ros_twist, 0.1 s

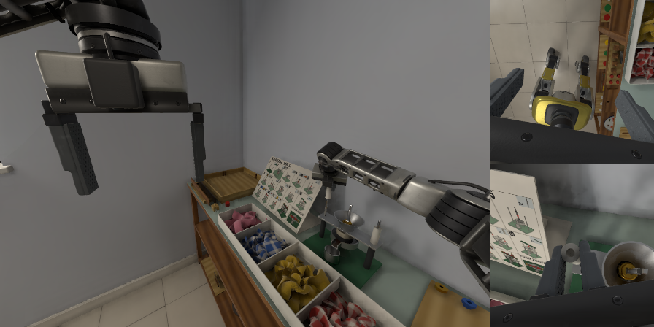R 602 -528 1101, 38 -49 -78, -79 -61 0, 17. L 341 31 1315, 0 0 -100, 0 -100 0, 110. Base. Camera 129 -28 1389, 91 -28 -30, -29 -96 0

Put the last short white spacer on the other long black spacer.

right_twist: {linear: {x: -0.003, y: -0.001, z: -0.012}, angular: {x: 0.00, y: 0.00, z: 0.00}}
right_gripper: {position: 0.000}
left_twist: {linear: {x: 0.000, y: 0.000, z: 0.000}, angular: {x: 0.00, y: 0.00, z: 0.00}}
left_gripper: {position: 0.110}
cmd_vel: {linear: {x: 0.000, y: 0.000}, angular: {z: 0.00}}
